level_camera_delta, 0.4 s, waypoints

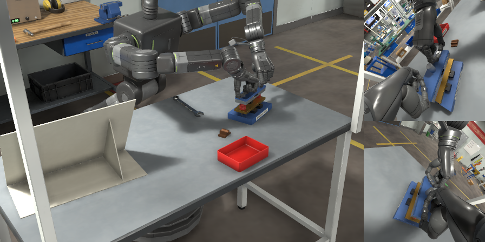R 210 810 1681, -1 100 -1, 71 1 71, 0, tips 16 35 105, 21 57 107, 6 44 68, -9 40 60, -21 39 55. L 285 809 1783, 0 100 1, -25 -1 97, 3, tips 17 -34 106, 20 -59 107, 6 -44 67, -10 -40 59, -21 -39 54. Base. Camera 909, -2 47 88, 100 4 0

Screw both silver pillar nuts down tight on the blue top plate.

R499499499500570498499t502506497i499493497m500500496r500500497l500501497 L501500499499569500497t502492496i500509495m500499496r500500499l500499498 B500500500
